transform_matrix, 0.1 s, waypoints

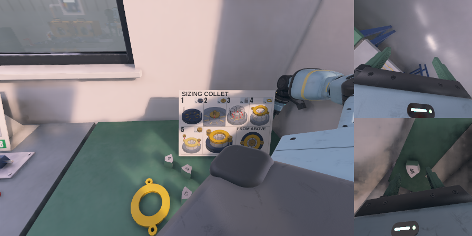R 215 -818 79, 0 0 -100, -1 100 0, 64. L 408 581 306, 0 0 -100, 0 100 0, 110. Base. Head -45 38. Camera 158 -61 541, 56 -56 -62, -71 -71 0
right matrix: -1.000 -0.015 0.004 0.215 -0.015 1.000 0.000 -0.818 -0.004 0.000 -1.000 0.079; gripper: 0.064
left matrix: -1.000 -0.001 0.000 0.408 -0.001 1.000 0.000 0.581 0.000 0.000 -1.000 0.306; gripper: 0.110
base: 0.000 0.000 0.000
head: -0.785 0.663

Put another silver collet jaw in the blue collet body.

right matrix: -1.000 -0.011 0.003 0.214 -0.011 1.000 -0.002 -0.818 -0.003 -0.002 -1.000 0.074
